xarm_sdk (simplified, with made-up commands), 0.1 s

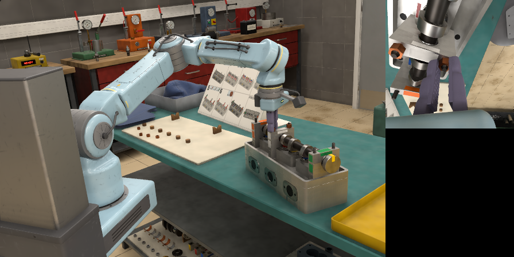R 368 -395 164, 0 0 -100, -98 22 0, 12. Base. Camera -688 -627 535, 87 39 -32, 38 -92 -9
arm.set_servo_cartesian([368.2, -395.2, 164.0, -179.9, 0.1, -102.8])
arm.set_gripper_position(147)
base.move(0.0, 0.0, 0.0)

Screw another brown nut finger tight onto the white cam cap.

arm.set_servo_cartesian([368.3, -395.3, 164.0, -179.9, 0.1, -102.8])
arm.set_gripper_position(324)
base.move(0.1, 0.2, 0.0)
